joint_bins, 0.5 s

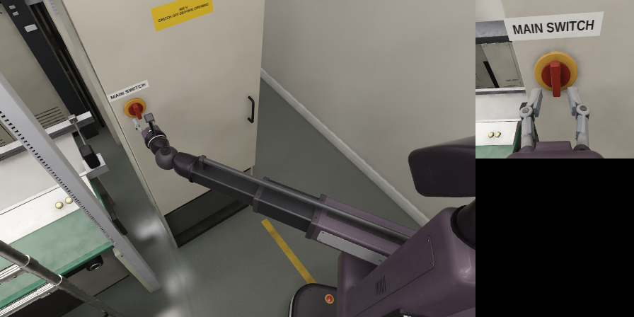R joints -77 139 181 -89 -31 89, 373 916 1346, 70 71 -1, 71 -70 0, 34. Torso joints 848. Camera -275 446 2124, 57 13 -81, 20 -98 -1

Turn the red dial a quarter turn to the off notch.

129 130 130 128 129 128 122 128
